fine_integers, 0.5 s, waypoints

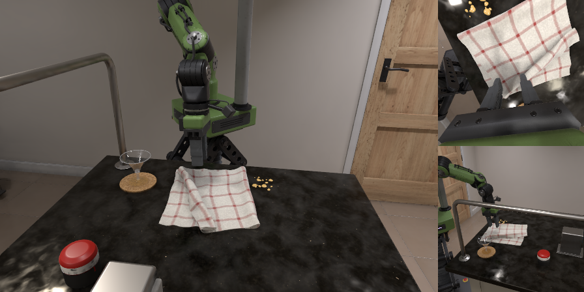R 299 397 979, 3 12 -99, 74 67 10, 39. Camera 683 976 1340, -55 -72 -42, -79 61 1
29945,39686,97891,-12630,-28485,-1903,3885

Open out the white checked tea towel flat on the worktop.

28184,36210,97475,-10388,-29676,-29,4185
